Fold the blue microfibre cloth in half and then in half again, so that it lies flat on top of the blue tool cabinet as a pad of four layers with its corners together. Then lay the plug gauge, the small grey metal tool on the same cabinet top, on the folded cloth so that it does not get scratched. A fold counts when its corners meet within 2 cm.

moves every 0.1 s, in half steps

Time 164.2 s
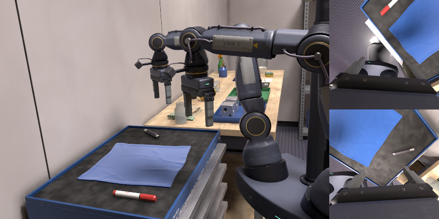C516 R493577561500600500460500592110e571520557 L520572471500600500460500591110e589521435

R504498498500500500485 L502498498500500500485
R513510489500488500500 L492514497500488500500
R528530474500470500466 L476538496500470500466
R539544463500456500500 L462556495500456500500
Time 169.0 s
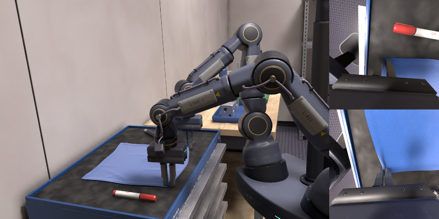C516 R515621539500600500404500529004e578520558 L495621468500600500404500530006e565535445

hold
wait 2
R504498500 L504498500
R510482497 L510482497
R520464495 L520464493
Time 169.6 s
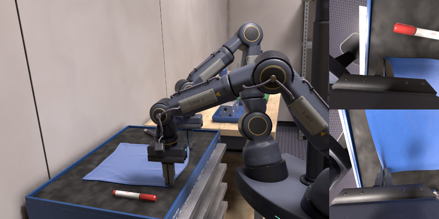C516 R516620539500600500404500529004e580520558 L496620468500600500404500530004e566534445

R545458487 L545458485500500502500
R561460481 L563458481502500506500
R547452487 L547454487505500512500
R516446495 L514448495505498518500
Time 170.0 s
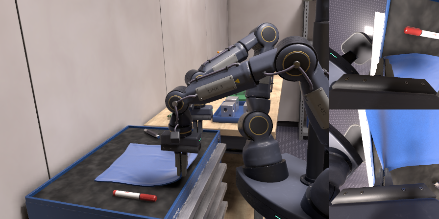C516 R526610536499600500404499529004e595521558 L505610465495600502405494530004e578526440

R474444506 L474444506505498518500
R447444516 L447442516505500516500
R433450521 L431448521503500514500
R428458523502500500500 L425456522503500514500
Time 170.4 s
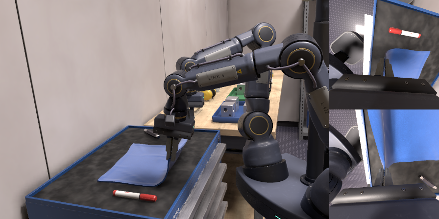C516 R516598539500600500404500529004e589521558 L495598468483598505406483529004e578526440

R426468524 L424468524505500514500
R422476524 L418476524505500514500
R422488524 L418488524503500514500
R426496524 L424496524503500514500
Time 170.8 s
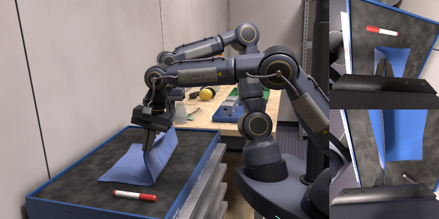C516 R498593544501600500404501529004e574520558 L477593473475596508408474528004e567533446

R433500521 L431500521505500512500
R445502518 L443500518505500512500
R469502510 L469500510
L492498503
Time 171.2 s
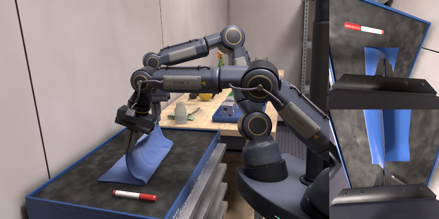C516 R486594548500600500404500529004e562521558 L465594477469594510410467527004e559541449

hold
hold
L502500498
hold
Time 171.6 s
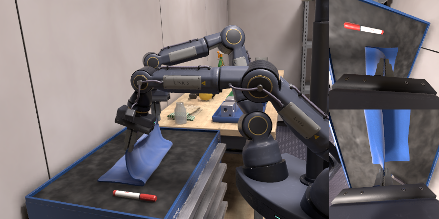C516 R486594548500600500404500529004e563521558 L465594477468594510410467527004e559541449

hold
hold
hold
hold
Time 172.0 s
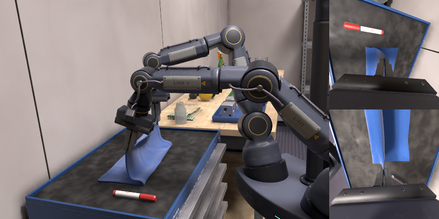C516 R486594548500600500404500529004e563521558 L465594477468594510410467527004e559541449

hold
L502498498500500502500
hold
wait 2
R478512506 L478512506503500508500
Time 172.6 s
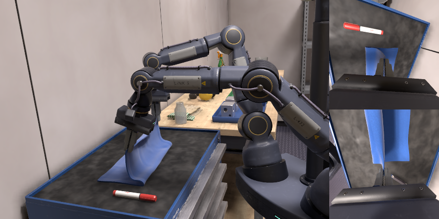C516 R485594548500600500404500529004e563521558 L464594477467594510410465527004e559541449

R453528511 L455526511505500514500
R441542512 L445538512505500516500
R441548512 L445542512505500518500
R449550512 L451544512503500516500
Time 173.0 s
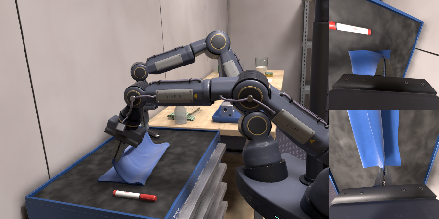C516 R472604551501600500404500529004e549525558 L452603480457589514415455526004e554547450

R455554511 L457550509503500514500
R463554509 L464550507503500512500
R472548506 L474544506505500510500
R480538505 L482536503503500508500
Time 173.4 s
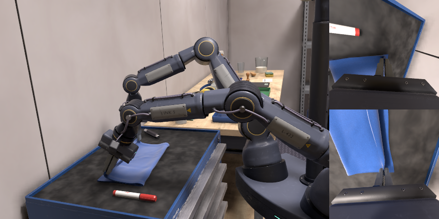C516 R464616553500600500404500529004e539530558 L444614482451586516418448525004e549554452

R488528503500500500520 L488526501500500506521
R496514500 L496512500
L500502500
R502498500
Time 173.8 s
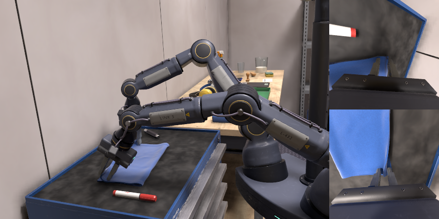C516 R462619553500600500404500529024e536532558 L443617482449585515419447525025e548556452

hold
hold
hold
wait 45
R496474500500500500522 L496474500502500500522
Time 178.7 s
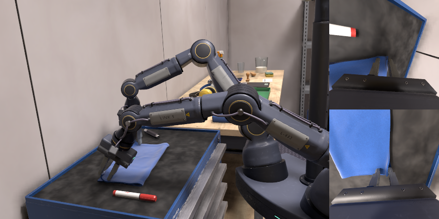C516 R462619553500600500404500529024e536532558 L443617482449585515419447525025e548556452

R492452503500502500500 L494450506500502500521
R498450500500516500500 L516450523490516505500
R504460500500534500521 L539464545480530507520
R506476502498546500500 L553478560475540510500
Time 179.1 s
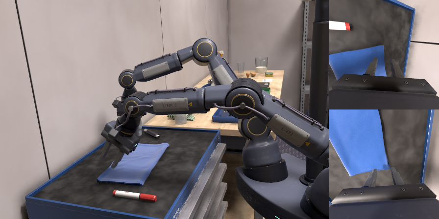C516 R461609554501600500411501546046e537531557 L447607489449584515426447542045e550553454

R504492502498552500503 L557492568473546512505
R502500502500554500500 L555498570471548512500
R502498500500556500500 L558498574469550510500
R502498502498556500500 L557498572471550510500
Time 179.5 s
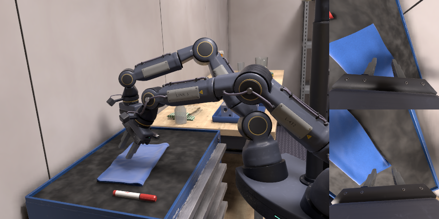C516 R461608554501600499438501578044e537530556 L459607505447583516453456577044e558545460

R502498502498554500500 L557498570471548512500
R502498502498554500500 L557498570471548512500
R502498500498556500497 L558498574471548510497
R502498502500556498500 L555498570471548510500
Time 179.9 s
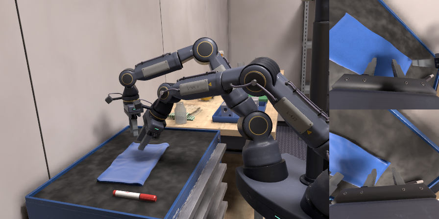C516 R461609555500600497476503597044e537530555 L471607522446583517489474596043e564541466

R502498502500556498500 L557500572471548512500
R502498502498554500500 L557498570471546512500
R502498502498552500500 L557504572473546510500
R502506502498542500500 L551518564480532507500
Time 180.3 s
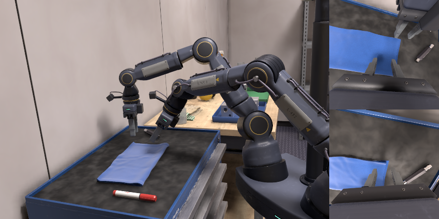C516 R461609556499600496516504599041e537530554 L483608538445582518525495597041e569540473

R502516500500532500500 L544530553488518505500
R502528502500524500500 L535530544494510502500
R502532502500516500500 L526524532498506500500
R502522500500508500500 L515514517
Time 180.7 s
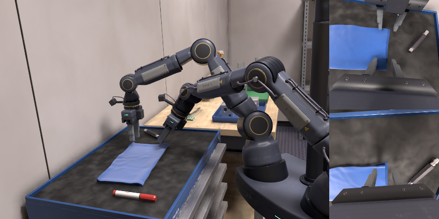C516 R461615556499600496531504595041e536530554 L489614546446582519532499595041e572542480

L508504505500502500500
R504500500 L504498498
R504498500
hold
hold
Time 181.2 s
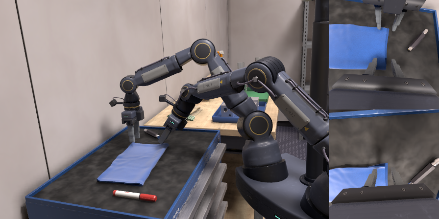C516 R461615556499600496532504595041e536530554 L489614546446582519532500595041e572543480

hold
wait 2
R512510495500502500500 L506512496
R518524493500504500500 L508526493500502500500
R514526495 L506526496
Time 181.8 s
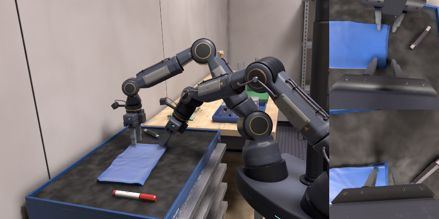C516 R463619555499600496533504594041e536530554 L490618546446582519533500594041e572543480

R506520498 L504520498
R502510500 L504510500
L504504498
hold
